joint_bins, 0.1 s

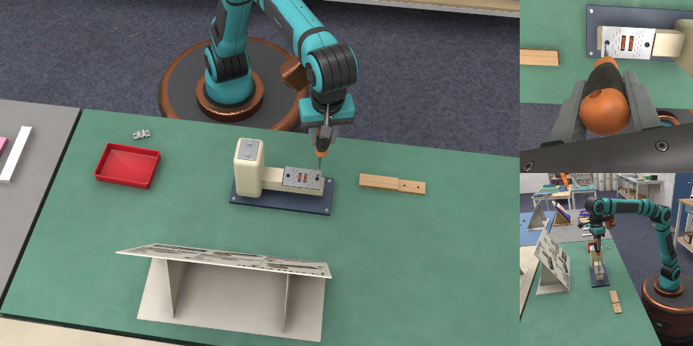R joints -29 18 62 0 100 -167, 727 363 250, 0 0 -100, 26 -97 0, 33. Camera 1518 351 1295, -54 -9 -83, -14 99 -2

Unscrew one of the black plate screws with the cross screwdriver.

128 128 128 128 128 149 55
